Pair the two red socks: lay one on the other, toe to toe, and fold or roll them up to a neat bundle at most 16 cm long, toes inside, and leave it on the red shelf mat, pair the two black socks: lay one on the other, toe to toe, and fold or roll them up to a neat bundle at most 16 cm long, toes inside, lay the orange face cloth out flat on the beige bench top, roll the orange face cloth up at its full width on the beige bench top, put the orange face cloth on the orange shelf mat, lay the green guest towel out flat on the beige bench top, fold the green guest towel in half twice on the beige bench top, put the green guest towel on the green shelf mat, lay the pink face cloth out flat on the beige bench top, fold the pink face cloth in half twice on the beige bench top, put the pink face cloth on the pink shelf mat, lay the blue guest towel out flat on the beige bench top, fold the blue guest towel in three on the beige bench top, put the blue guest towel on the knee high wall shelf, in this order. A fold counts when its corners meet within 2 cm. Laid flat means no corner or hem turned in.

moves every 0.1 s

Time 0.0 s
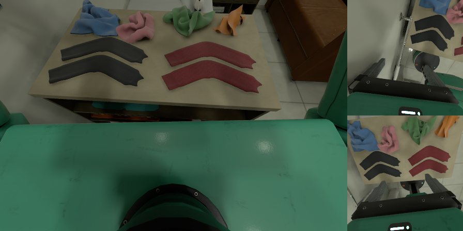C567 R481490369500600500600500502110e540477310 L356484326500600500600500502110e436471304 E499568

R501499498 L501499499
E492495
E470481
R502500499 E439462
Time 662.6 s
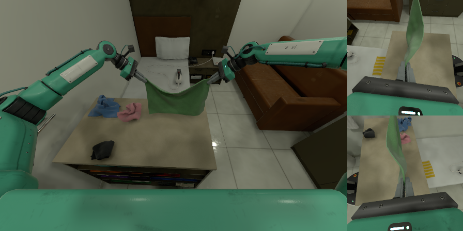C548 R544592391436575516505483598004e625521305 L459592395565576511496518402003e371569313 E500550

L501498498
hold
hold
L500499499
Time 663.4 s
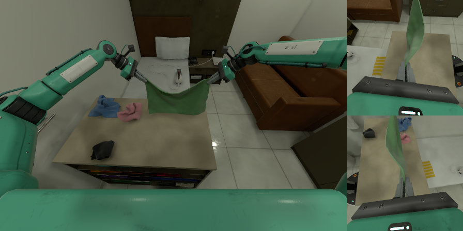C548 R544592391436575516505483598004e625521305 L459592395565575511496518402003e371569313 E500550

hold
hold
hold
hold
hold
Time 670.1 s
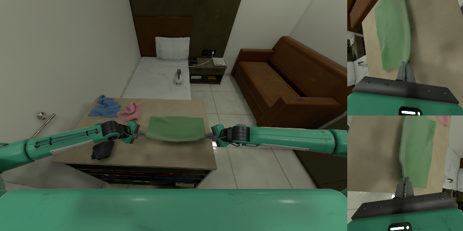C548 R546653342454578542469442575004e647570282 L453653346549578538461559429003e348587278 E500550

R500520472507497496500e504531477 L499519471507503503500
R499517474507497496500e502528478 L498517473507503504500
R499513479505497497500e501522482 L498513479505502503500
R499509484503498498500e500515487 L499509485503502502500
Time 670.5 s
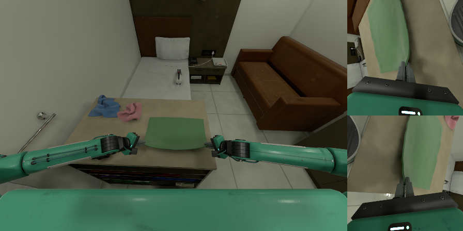C548 R546661331457577547462437568004e649582273 L452661335547576544456564437003e347591271 E500550

R498508487503499498500e500516486 L499508488502502501500
R498507488503499499500e499524478 L499507487503501501500
R498507487502499499500e499530469 L499507487503501501500
R500506486503499498500e497531465 L500506486503501502500
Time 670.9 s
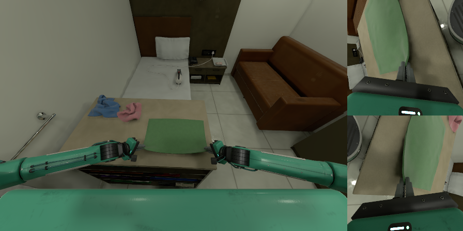C548 R545664325458576549459436565004e649591263 L452664329547576546454565440003e346592267 E500550

R499505487503498498500e495531463 L500505487503501502500
R500506488502499499500e494528464 L499505489502501501500
R501504493e495516477 L499503493
hold
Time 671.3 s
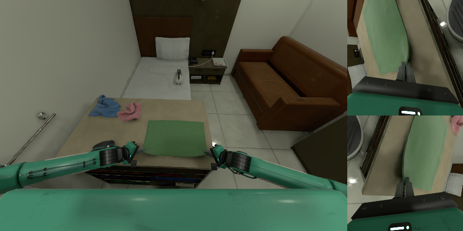C548 R545666322458576551458435563004e647602250 L451666326546575547452566442003e346593265 E500550

R500499500501500500500
hold
hold
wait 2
R500499498
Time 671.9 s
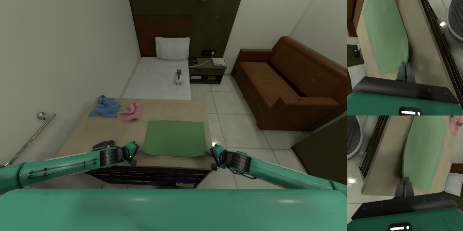C548 R545666322458575551458434562004e647602249 L451666326546575547452566442003e346594264 E500550

hold
hold
R500500498e499504497 L500500498
R500503492501499499500e494515479 L499503492502501501500
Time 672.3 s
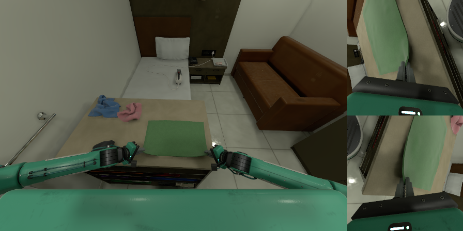C548 R545666322458575551458434562004e647602249 L451666326546575547452566442003e346594264 E500550

R500506484502499499500e489524460 L498506485
R501508479502499499500e484526449 L497507480503501501500
R502508479502499498500e480525446 L497508479503501501500
R502506482e482518454 L497507482502501501500
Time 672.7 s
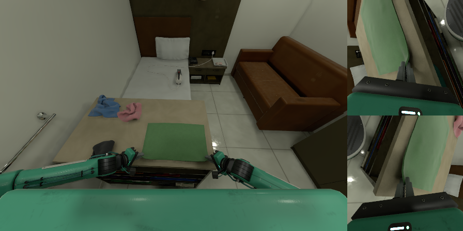C548 R546669315459575552456434560004e640612229 L450669319546574549450567445003e345595259 E500550

R502504486501500499500e488510468 L498505486
R502503488e492506477 L498503488
R502503488e493504479 L498503488
R501501491e495502485 L498502491
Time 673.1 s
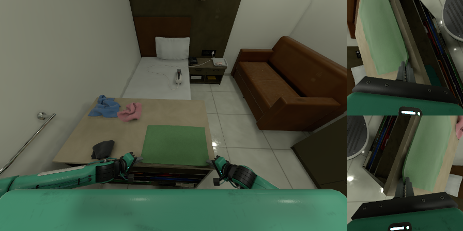C548 R546671309459575552455434559004e636615217 L449671314546574550450567446003e344594256 E500550

Re497500494
hold
hold
hold
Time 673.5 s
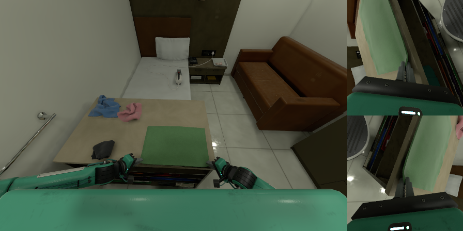C548 R546671308459575553455434559004e635616216 L449672313546574549450568446003e344594255 E500550

R500498500500500500505 L500499499500500501515
R499497501500500500512e495505496 L501498500500500501513
R499497501e492508494 L502497501
R498497500e493507494 L502498501
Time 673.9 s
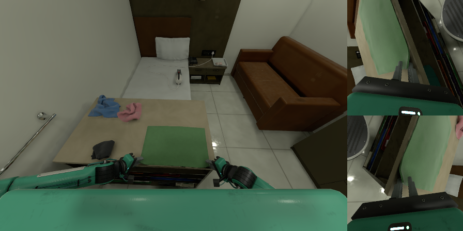C548 R546671308459575552455434560016e634617214 L449671313545574549449567446016e344594256 E500550

R501497497e496502492 L499498498
R504498494e497499489 L496498495
R505499493e498497488 L495498493
R505499492501500500503e498496488 L494499492500500500503
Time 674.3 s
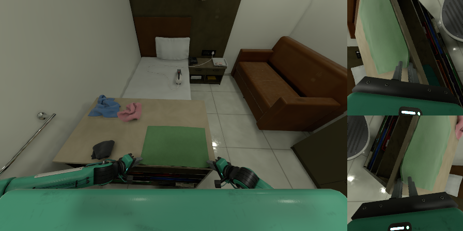C548 R547670307459575552455434560016e632617210 L448670312545574549449567446016e343593255 E500550

R505500492e499496488 L494499493
R506500493500500500504e498497488 L494499493
R506499493e498496488 L494499493
R505497493500500500509e498496488 L495497493500500500506
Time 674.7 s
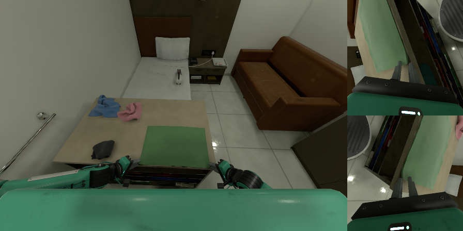C548 R550670304459575553455433559020e632615205 L446670309545574549449567446019e342590252 E500550

R504489494e496497487 L497488494
R504480495500501500505e496498487 L497479496500500500505
R503476496e500495492 L497475497
R502476496 L498476497
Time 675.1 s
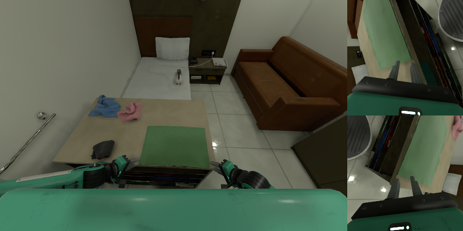C548 R551664302459575553455433560030e631613200 L444664307546574549449567446030e340584251 E500550

R501485498 L500485498
R501495499
L500499499
hold
